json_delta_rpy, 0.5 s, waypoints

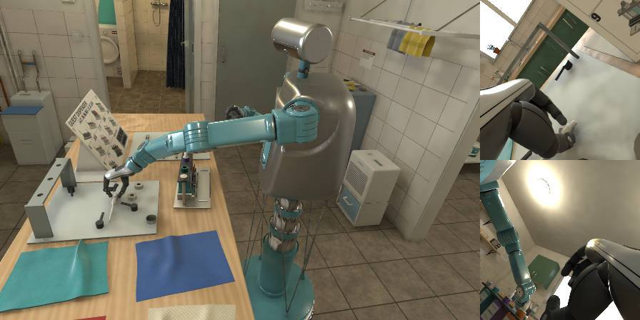R 332 -189 204, 40 84 -37, 16 33 93, 22, tips 17 21 106, 17 72 108, 6 44 74. L 679 229 30, 11 18 -98, -93 -32 -16, 6, tips 16 -32 123, 16 -61 124, 6 -44 73. Base. Camera 143 1079 740, 7 -87 -49, -99 -13 8

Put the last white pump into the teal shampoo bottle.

{"right": {"thumb": {"thumb_x": -0.1, "thumb_y": -0.1, "thumb_z": 0.0}, "index": {"index_x": 0.0, "index_y": 0.1, "index_z": -0.1}, "middle": {"middle_x": 0.0, "middle_y": 0.0, "middle_z": 0.1}}, "left": {"position": {"x": 0.8, "y": 1.1, "z": -5.9}, "rotation": {"roll": -0.4, "pitch": 0.2, "yaw": -0.1}, "grip": 0.13, "thumb": {"thumb_x": 0.1, "thumb_y": 4.4, "thumb_z": 1.7}, "index": {"index_x": -1.0, "index_y": -4.2, "index_z": 1.4}, "middle": {"middle_x": 0.0, "middle_y": 0.0, "middle_z": 0.8}}, "base": {"forward": 0.1, "left": 0.1, "turn_left": 0.0}}
